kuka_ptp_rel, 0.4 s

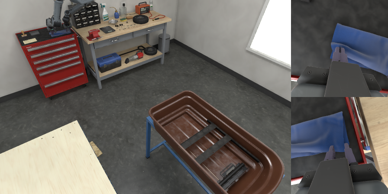R joints 39 6 -85 69 -41 -75 146, 448 0 1002, 46 -24 -85, -46 -89 0, 32. L joints 12 16 -24 74 -21 -44 27, 560 171 998, 50 -17 -85, -33 -95 0, 3. Torso joints 753. Base. Camera -1779 1496 2049, 40 -62 -68, -84 -55 0

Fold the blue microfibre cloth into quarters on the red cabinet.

R: PTP_REL {A1 -0.40, A2 -1.70, A3 -0.17, A4 -2.97, A5 1.96, A6 -1.10, A7 0.77}
R: GRIP(26.5)
L: GRIP(0.0)
